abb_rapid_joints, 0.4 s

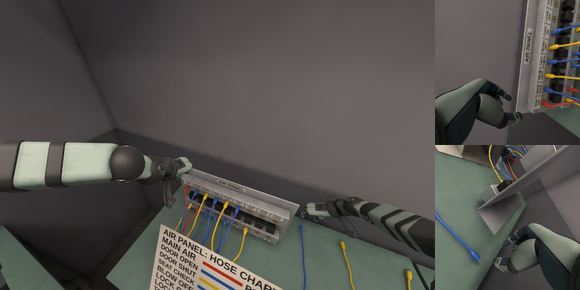R joints 101 50 26 66 -4 -44 -115, 541 -374 928, 14 -3 -99, 29 96 2, 17, tips 13 19 104, 13 59 105, 5 37 62, -8 34 55. L joints 154 37 41 129 43 12 -55, 497 179 1200, 35 32 -88, -77 63 -7, 17, tips 12 -19 105, 13 -60 105, 5 -36 62, -8 -34 55. Torso joints 847. Base. Camera 142 8 1598, 81 9 -58, 11 -99 0
T_ROB_R: MoveAbsJ [101.1,49.5,26.2,65.7,-3.9,-44.1,-115.3], vmax, fine, tool0;
T_ROB_R: g_MoveTo 16.7;
T_ROB_R: Set_thumb [12.5,18.8,104.5];
T_ROB_R: Set_index [13.0,59.5,105.3];
T_ROB_R: Set_middle [5.0,36.6,62.2];
T_ROB_R: Set_ring [-8.4,33.7,55.0];
T_ROB_L: MoveAbsJ [153.8,36.5,40.6,128.6,42.9,12.2,-54.5], vmax, fine, tool0;
T_ROB_L: g_MoveTo 17.0;
T_ROB_L: Set_thumb [12.5,-18.7,104.7];
T_ROB_L: Set_index [12.5,-60.1,105.4];
T_ROB_L: Set_middle [5.1,-36.4,62.1];
T_ROB_L: Set_ring [-8.3,-33.7,55.1];
Set_torso [847.3];
Set_base [0.0,0.0,0.0];

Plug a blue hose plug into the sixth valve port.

T_ROB_R: MoveAbsJ [88.5,46.7,31.1,56.0,-9.4,-45.3,-114.4], vmax, fine, tool0;
T_ROB_R: g_MoveTo 16.9;
T_ROB_R: Set_thumb [12.7,18.9,104.5];
T_ROB_R: Set_index [12.9,59.3,105.2];
T_ROB_R: Set_middle [4.8,37.1,61.7];
T_ROB_R: Set_ring [-8.5,33.7,55.1];
T_ROB_L: g_MoveTo 17.5;
T_ROB_L: Set_thumb [12.2,-18.5,104.8];
T_ROB_L: Set_middle [5.0,-36.2,62.8];
T_ROB_L: Set_ring [-8.5,-33.8,54.3];
Set_base [0.1,0.1,0.0];
